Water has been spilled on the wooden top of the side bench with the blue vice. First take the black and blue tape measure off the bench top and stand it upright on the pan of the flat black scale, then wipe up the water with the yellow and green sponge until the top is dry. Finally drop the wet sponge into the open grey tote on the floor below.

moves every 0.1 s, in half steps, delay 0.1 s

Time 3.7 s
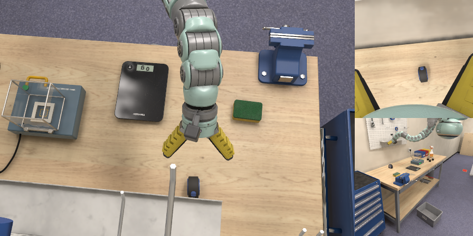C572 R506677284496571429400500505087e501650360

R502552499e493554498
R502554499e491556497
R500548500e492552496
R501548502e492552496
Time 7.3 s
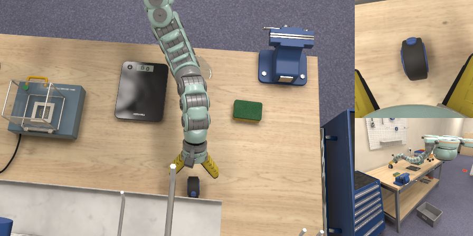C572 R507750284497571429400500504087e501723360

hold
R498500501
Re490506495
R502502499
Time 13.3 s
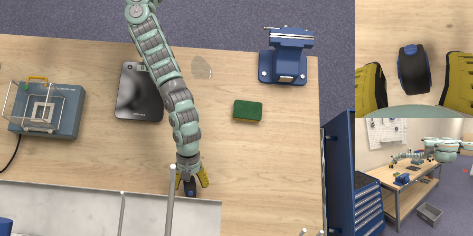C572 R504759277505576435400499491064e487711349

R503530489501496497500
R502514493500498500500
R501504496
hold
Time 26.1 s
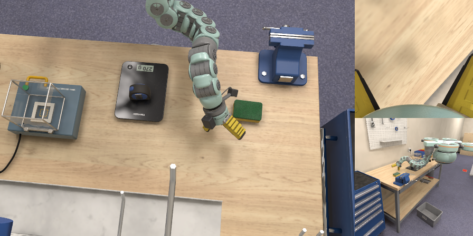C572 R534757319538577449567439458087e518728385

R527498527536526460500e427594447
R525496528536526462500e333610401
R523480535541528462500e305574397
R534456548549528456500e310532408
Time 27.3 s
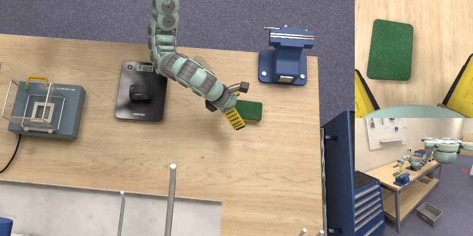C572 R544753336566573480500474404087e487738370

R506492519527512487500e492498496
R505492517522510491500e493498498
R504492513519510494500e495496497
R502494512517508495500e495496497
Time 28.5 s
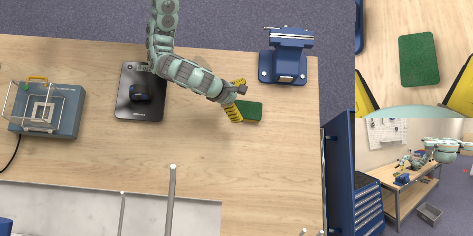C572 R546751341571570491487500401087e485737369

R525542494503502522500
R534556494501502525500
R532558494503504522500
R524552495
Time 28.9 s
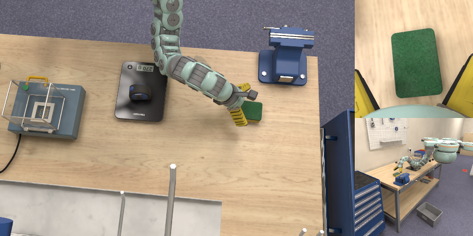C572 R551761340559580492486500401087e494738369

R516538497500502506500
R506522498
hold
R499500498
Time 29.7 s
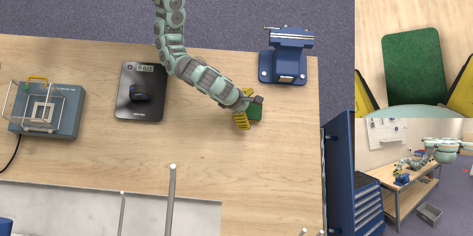C572 R553766340557582491485500401086e497739370

R500500500500500500460
R500500500500500500465
hold
hold
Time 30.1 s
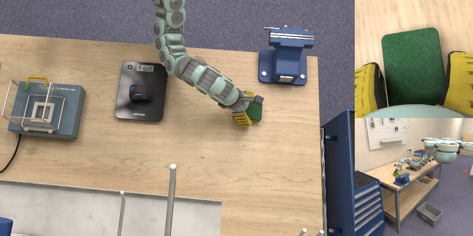C572 R553766340557582491485500401058e497739370

hold
hold
hold
R500500500
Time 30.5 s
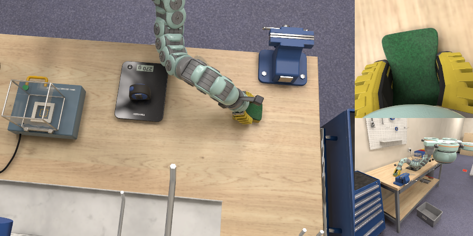C572 R553766340557582491485500401049e497739370

R499486503500500500496
R495470506
R487458512
R481460519e478482496
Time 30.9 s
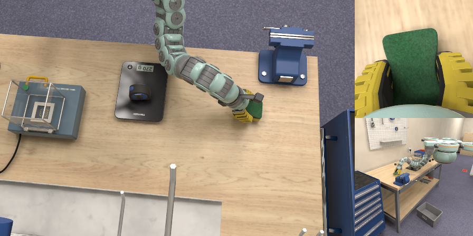C572 R553762341557582491485500401049e496738369

R486474517e480484498
R494490508
hold
hold
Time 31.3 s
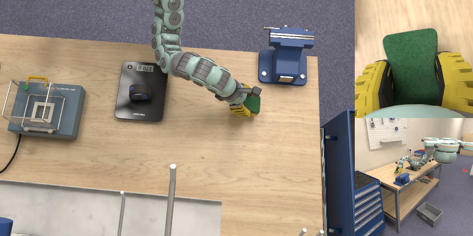C572 R550757343557582491485500401048e493735369

hold
hold
R500498500
R500488500e500488500
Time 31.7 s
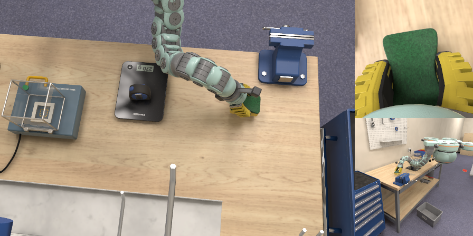C572 R550757343557582491485500401048e493735369

R500472500e500472500
R500456500e500458500
R500446500e501450497
R500444500e501448497
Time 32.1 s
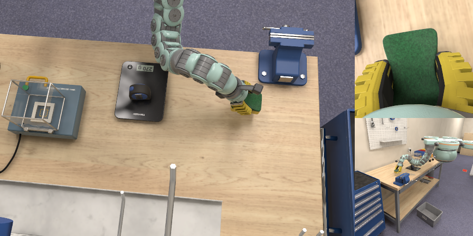C572 R550749343557582491485500401048e493727369

R502446499e501450497
R500458500e500456500
R500460500e501458502
R500454500e500454500
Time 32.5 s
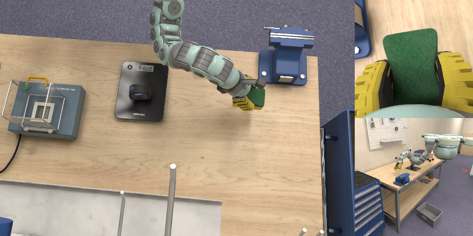C572 R550739343557582491485500401048e493718368

R500452500e500454500
R500456500e500454500
R500460500e499456503
R500466500e499462504
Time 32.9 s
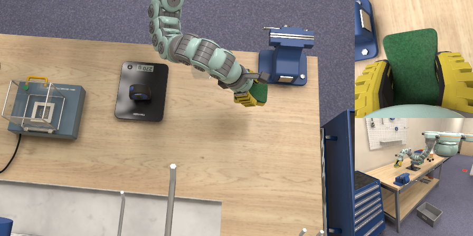C572 R551730343557582491485500401048e493708368

R500482500e499478503
hold
hold
hold
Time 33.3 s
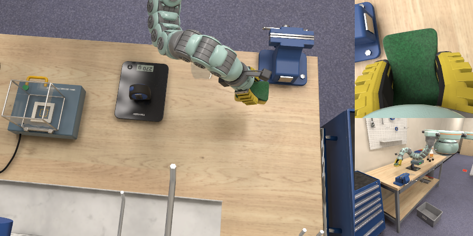C572 R550728343557582491485500401048e493705369

hold
R497502503
R479522519500496500500
R457544536500490500500
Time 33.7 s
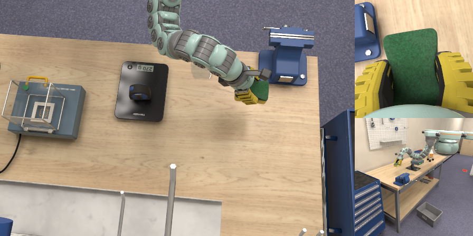C572 R549729344557581492486500401048e491707370

R438564551500484500500
R434572558500482500500
R432576559500482500500
R432574559500482500500
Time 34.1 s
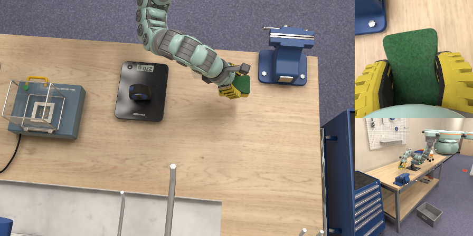C572 R536743356558582498497499400048e478717380

R432574559502482499500e434534562
R434574558502482499500
R446570548502484499500
R460562540500488500500
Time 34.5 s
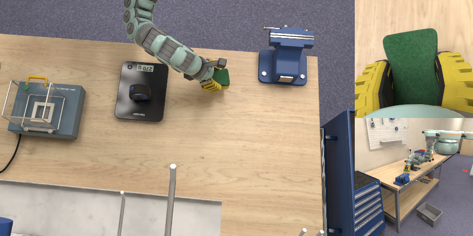C572 R523758367558581505509500400048e466724393

R478552532
R489540531
R494522542
R492508555
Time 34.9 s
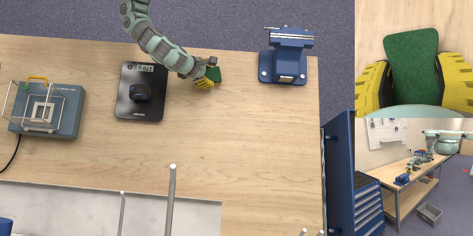C572 R520766374558581506512499401048e463727401

R491504566
R493504565e482492550
R493504565
R488504564
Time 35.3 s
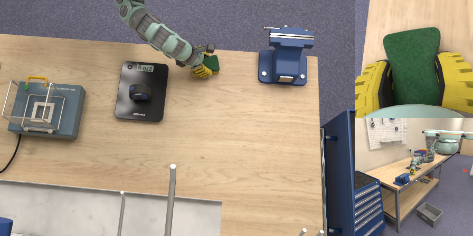C572 R518767387557582506512499401048e459726412

R481504560
R473502548
R461502523
R453502498
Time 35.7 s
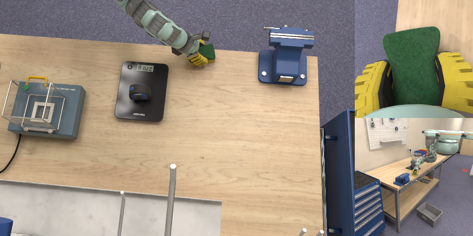C572 R513767396558581506512499401048e456723423

R465502467e485498478
R485502446e492504446
R501502435
R506500433
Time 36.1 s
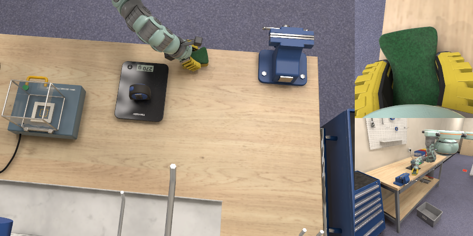C572 R509767387558581507512500401048e454724416

R508500437
R510500436
R508500439
R506500446
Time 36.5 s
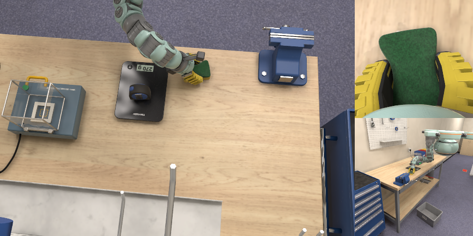C572 R511767374558581507512500401048e458726404

R504500465
R502502487
hold
hold
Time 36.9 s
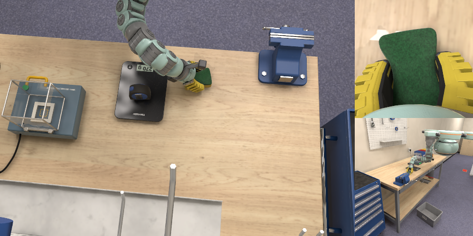C572 R511767370557582507512500401048e459726400

R498480513500498500500
R497460532499496498500
R495458564502488493500
R493470592503478489500e470484558
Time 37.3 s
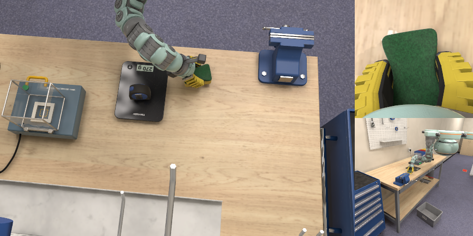C572 R511761376558581508515499401048e457724404

R491484612505470484500e467482569
R491492620507466481500e479490575
R491496620509464481500
R491498620509464482500
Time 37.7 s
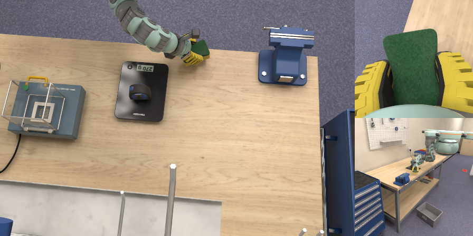C572 R509759399563574524536500407048e452722419

R486504615508468485500
R481514615509472487500
R471530603507480489500e523494589
R463548591e534498588
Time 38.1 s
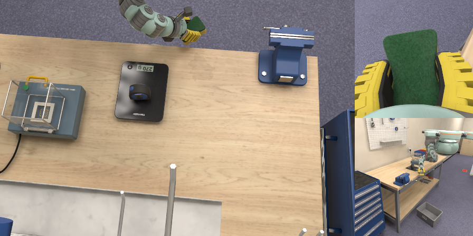C572 R505762421564567539552500415048e455721437

R455568571501500497500e534508575
R452580555499508503500e517510555
R446588542498514507500
R444592534497516509500
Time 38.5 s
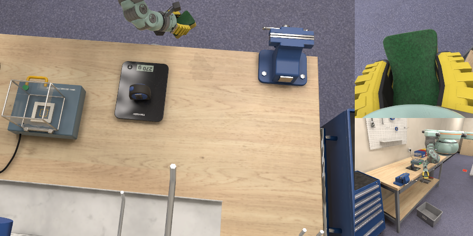C572 R494778433565567536548500412048e459723450

R442592530495518510500
R441594527493520511500
R441592527493520513500
R441592527495518512500
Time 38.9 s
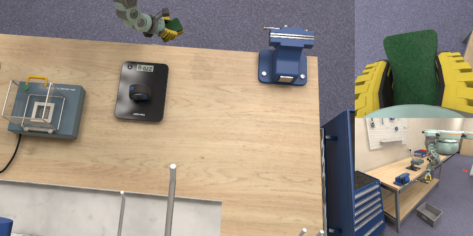C572 R482797440565572525536500407048e457730453

R447582525495516512500e506542494
R453572525497514511500e514540485
R462562518497514509500e509536476
R467552514499512509500e499530471
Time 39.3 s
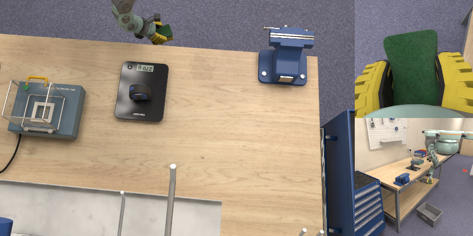C572 R473813445563576517526500403048e457739450

R470544511499508509500e492522467
R476534510498506507500e487518464
R485520505e491510478
Re498504494
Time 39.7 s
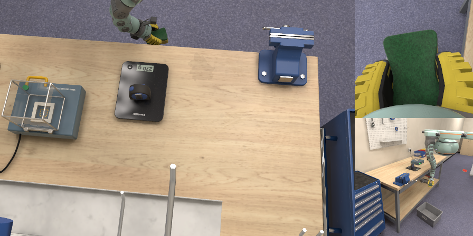C572 R468820447561578513521500402048e455743443

hold
hold
hold
R500504500e501506502
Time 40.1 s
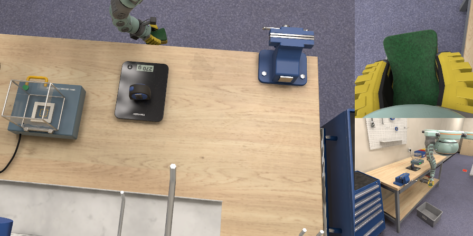C572 R468820447561578513521500402048e456743443

R500512500e498512501
R500520500e498520501
R497526499e500526500
R497534499e501534502
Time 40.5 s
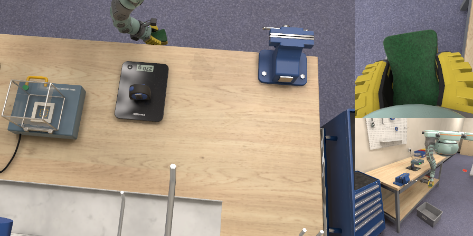C572 R468824447561579513521500402048e455747443

R499540498e501542502
R501546502e499546496
R500552500e495548483
R499554498e491548478
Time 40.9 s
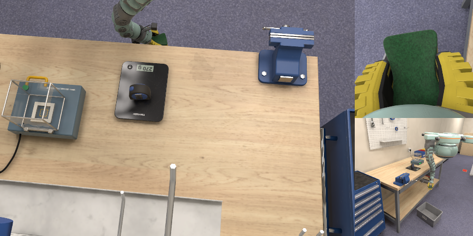C572 R468834447561578513521500402048e455756441

R500548500e495546491
R498542501e501542502
R499542503e501542502
R497544499e499544498
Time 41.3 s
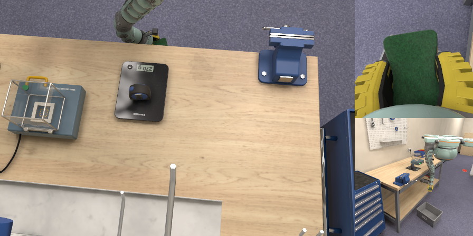C572 R468843448561578513521500402048e454765440

R499544498e499544498
R500542500e501542502
R501540502e502542506
R500544500e500544500
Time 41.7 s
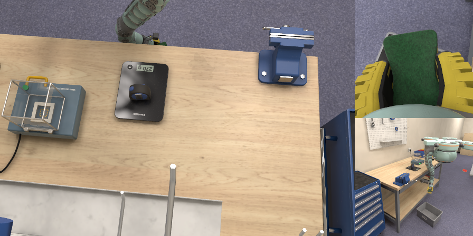C572 R468852447561578513521500402048e454774440

R500544500e500544500
R499542498e501542502
R500540500e501542504
R500540500e501542504
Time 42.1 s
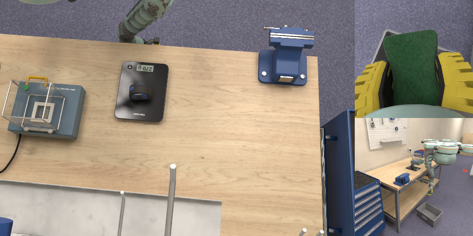C572 R468861447561578513521500402048e454782440

R499542498e501542502
R500544500e499544496
R500544500e498544494
R498542501e499542496
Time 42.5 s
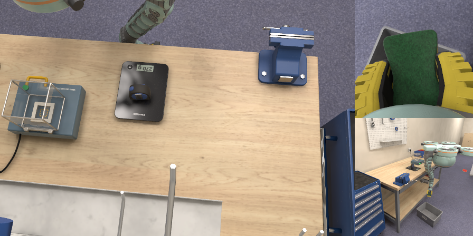C572 R468869447561579513521500402048e454791439

R500542500e500542500
R500540500e502542506
R501540502e502542508
R500542500e501542502
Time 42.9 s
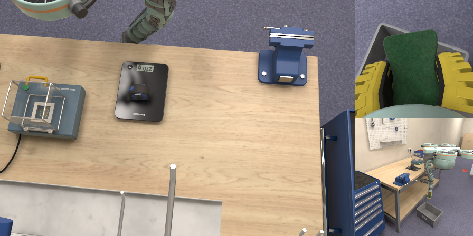C572 R468878447561578513521500402048e454800440

R500542500e501542502
R499542498e500542500
R500542500e499542498
R500542500e499542496
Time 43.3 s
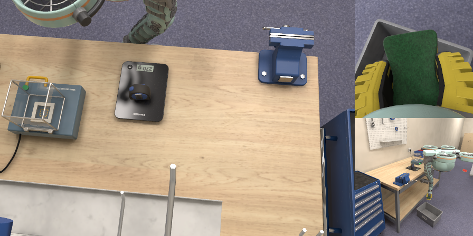C572 R468887447561578513521500402048e454809440

R500542500e499542498
R500540500e501542504
R500540500e502542506
R500542500e501542502
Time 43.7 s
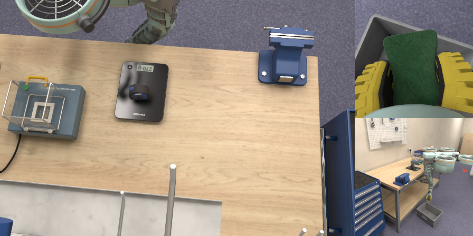C572 R468895447561578513521500402048e454817440

R500542500e500542500
R498542501e500542500
R498540501e502542506
R500536500e505540515
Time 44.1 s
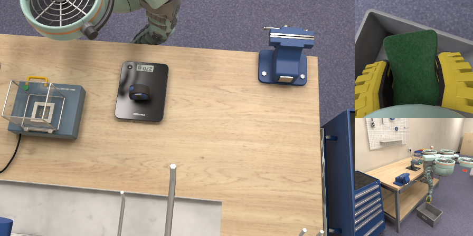C572 R468904447561578513521500402048e454826440

R500528500e509534522
R503522503e505526515
R503514501e501516504
Re499506496
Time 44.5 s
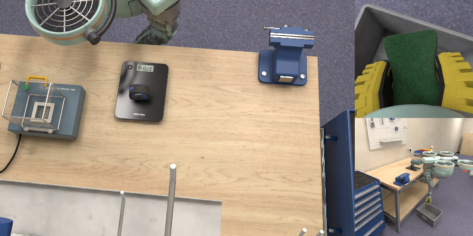C572 R468908448560579513521500402048e455831444

hold
hold
hold
R500502500500500500540
